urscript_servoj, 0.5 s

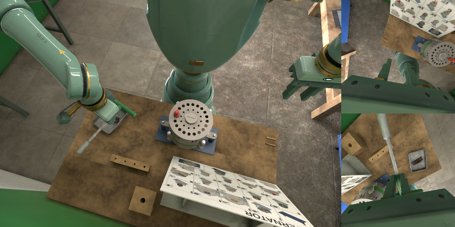R joints 114 55 -117 112 -111 90 -122, 437 -272 1012, 0 0 -100, -50 -86 0, 13. L joints 130 59 -108 125 145 -109 98, 370 248 1133, 0 1 -100, 0 -100 -1, 36. Torso joints 359. Base. Camera 654 -57 1574, -41 -4 -91, -10 100 0
servoj([1.9929, 0.9568, -2.0335, 1.9629, -1.9371, 1.5738, -2.1264]) # right
rq_move(224) # right
servoj([2.2625, 1.0215, -1.8914, 2.1816, 2.5304, -1.9028, 1.7165]) # left
rq_move(171) # left
set_torso([0.359])
set_base([0.000, 0.000, 0.0000])

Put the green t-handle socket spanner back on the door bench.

servoj([1.9930, 0.9578, -2.0333, 1.9613, -1.9358, 1.5740, -2.1296]) # right
rq_move(255) # right
servoj([2.2622, 1.0181, -1.8917, 2.1799, 2.5306, -1.9024, 1.7176]) # left
set_base([0.009, -0.038, 0.0859])
